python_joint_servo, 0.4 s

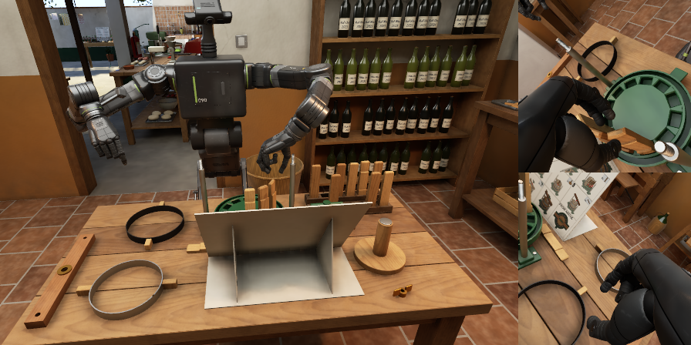R joints 50 58 -29 106 80 -79 11, 476 -273 274, -9 18 -98, 89 45 0, 21, tips 16 21 124, 16 71 125, 6 43 73, -10 40 65, -22 39 59. L joints 99 35 -105 58 139 -82 -89, 539 203 237, -2 0 -100, 29 96 -1, 25, tips 16 -26 124, 25 -66 125, 7 -66 125, -10 -42 60, -22 -41 54. Torso joints 297. Base. Camera 1398 84 664, -89 7 -45, 9 100 -2
right.servo_j([0.875, 1.015, -0.500, 1.854, 1.401, -1.387, 0.184])
right.gripper.move(0.021)
right.move_thumb(0.016, 0.021, 0.124)
right.move_index(0.016, 0.071, 0.125)
right.move_middle(0.006, 0.043, 0.073)
right.move_ring(-0.010, 0.040, 0.065)
right.move_little(-0.022, 0.039, 0.059)
left.servo_j([1.723, 0.606, -1.835, 1.012, 2.418, -1.440, -1.561])
left.gripper.move(0.025)
left.move_thumb(0.016, -0.026, 0.124)
left.move_index(0.025, -0.066, 0.125)
left.move_middle(0.007, -0.066, 0.125)
left.move_ring(-0.010, -0.042, 0.060)
left.move_little(-0.022, -0.041, 0.054)
torso.move(0.297)
base.move(0.000, 0.000, 0.000)

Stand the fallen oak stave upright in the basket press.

right.servo_j([0.812, 0.825, -0.587, 1.783, 1.184, -1.246, 0.451])
right.gripper.move(0.031)
right.move_thumb(0.015, 0.014, 0.125)
right.move_index(0.015, 0.079, 0.126)
right.move_middle(0.006, 0.043, 0.075)
right.move_ring(-0.010, 0.040, 0.066)
right.move_little(-0.021, 0.039, 0.059)
left.servo_j([1.897, 0.867, -1.853, 1.323, 2.374, -1.303, -1.192])
left.gripper.move(0.024)
left.move_thumb(0.015, -0.027, 0.124)
left.move_index(0.024, -0.066, 0.125)
left.move_middle(0.006, -0.067, 0.125)
left.move_ring(-0.010, -0.040, 0.066)
left.move_little(-0.021, -0.040, 0.059)
torso.move(0.296)
